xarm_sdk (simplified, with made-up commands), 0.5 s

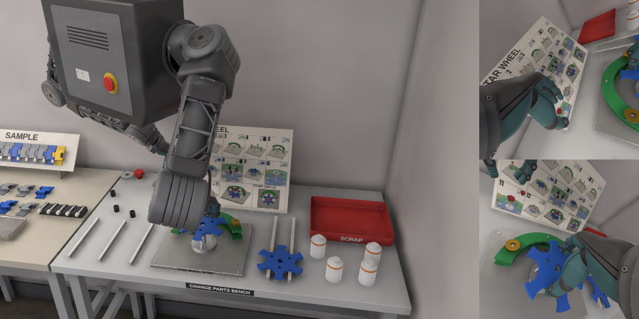R 124 -115 85, -1 -3 -100, 100 -4 -1, 81, tips 15 -1 125, 23 96 125, 7 95 125, -10 43 55. L 220 80 141, 0 0 -100, -94 35 0, 40, tips 15 -19 124, 24 -74 125, 7 -74 125, -10 -41 66. Base. Camera -622 -822 860, 70 53 -48, 60 -80 0
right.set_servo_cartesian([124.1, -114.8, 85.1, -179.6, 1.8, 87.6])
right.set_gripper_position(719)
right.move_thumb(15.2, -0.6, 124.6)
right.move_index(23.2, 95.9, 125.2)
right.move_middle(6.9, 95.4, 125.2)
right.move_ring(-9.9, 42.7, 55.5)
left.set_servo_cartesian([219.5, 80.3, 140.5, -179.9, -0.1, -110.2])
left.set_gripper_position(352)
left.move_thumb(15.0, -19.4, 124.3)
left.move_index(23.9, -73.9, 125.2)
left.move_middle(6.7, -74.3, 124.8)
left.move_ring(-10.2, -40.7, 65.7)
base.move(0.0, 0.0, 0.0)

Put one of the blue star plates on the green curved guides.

right.set_servo_cartesian([123.3, -115.5, 72.4, -179.6, 1.8, 87.6])
right.set_gripper_position(589)
right.move_thumb(17.2, 22.4, 124.6)
right.move_index(24.2, 82.9, 126.2)
right.move_middle(4.9, 84.4, 124.2)
right.move_ring(-9.9, 42.3, 55.8)
left.set_servo_cartesian([219.5, 79.8, 140.5, -179.9, -0.1, -110.2])
left.set_gripper_position(351)
left.move_thumb(14.9, -19.5, 124.3)
left.move_index(23.9, -73.8, 125.2)
left.move_middle(6.7, -74.2, 124.9)
left.move_ring(-10.2, -40.7, 65.8)
base.move(-0.1, 0.1, 0.0)
